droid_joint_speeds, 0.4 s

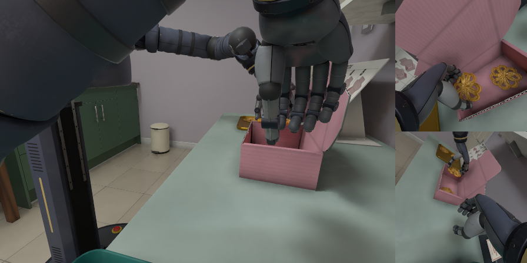R joints 38 35 -8 97 75 -97 -38, 540 -252 952, 4 8 -100, 43 90 9, 36, tips 15 21 124, 22 72 126, 4 72 125, -12 73 122, -28 75 109. L joints 83 30 -91 102 47 -74 73, 580 56 906, 1 1 -100, -99 11 -1, 72, tips 16 -3 125, 21 -89 125, 4 -89 125, -13 -84 122, -27 -86 109. Torso joints 658. Base. Camera 496 -507 1011, -22 94 -27, 97 24 1

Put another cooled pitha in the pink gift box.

[0.01, 0.00, 0.00, 0.00, 0.01, -0.01, 0.01, 0.62, 0.000, 0.000, 0.000, 0.000, 0.000, 0.000, 0.000, 0.000, 0.000, 0.000, 0.000, 0.000, 0.000, 0.000, 0.000, -0.17, -0.10, -0.09, -0.12, -0.20, 0.12, 0.09, 0.41, 0.000, 0.000, 0.000, 0.000, 0.000, 0.000, 0.000, 0.000, 0.000, 0.000, 0.000, 0.000, 0.000, 0.000, 0.000, -0.005, 0.000, 0.000, 0.000]
